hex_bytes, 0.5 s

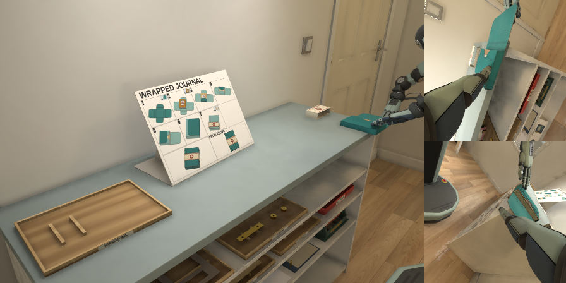R 854 577 1521, 0 100 1, -71 1 -70, 24, tips 47 87 63, 22 118 84, 3 128 86, -15 122 82. L 720 522 1246, -26 95 -17, 57 0 -82, 25, tips 47 -87 62, 22 -120 82, 4 -129 86, -15 -122 81. Base. Camera 1397, 0 40 91, 100 0 0

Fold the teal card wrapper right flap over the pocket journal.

8088277607E8817800B40800800800800800800800800800800800800800800800800800800AF18008008008087F57ED800800800800800800800800800
